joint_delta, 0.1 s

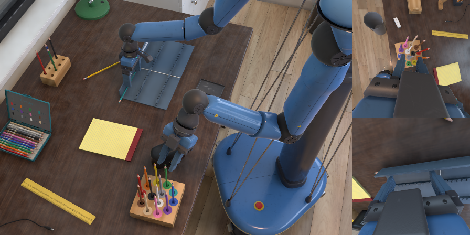R joints 13 24 61 5 -83 15, 571 -311 48, 4 8 -100, -48 -87 -9, 94. L joints -9 1 122 -24 -97 46, 507 236 244, 45 34 -83, 68 -73 7, 32. Torso joints 739. Base. Camera 564 850 1357, -8 -57 -82, -98 18 -2

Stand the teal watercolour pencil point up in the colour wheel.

R495496554488454474460 L500501499500500500500 B500500500
